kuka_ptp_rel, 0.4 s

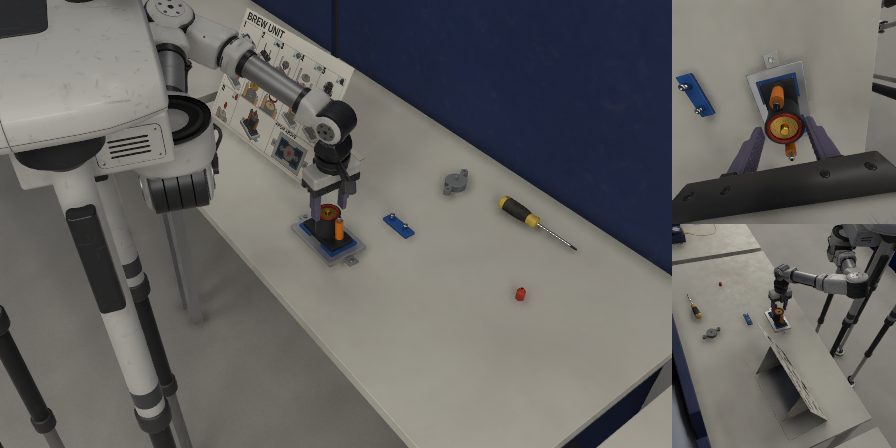R joints -87 105 104 137 92 75 25, 537 142 91, -3 10 -99, -96 -28 0, 56. Torso joints 672. Base. Camera 202 -870 988, 25 71 -66, 95 -33 0

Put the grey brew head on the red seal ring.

PTP_REL {A1 -0.11, A2 1.24, A3 -2.79, A4 -0.86, A5 -3.36, A6 1.04, A7 -0.17}
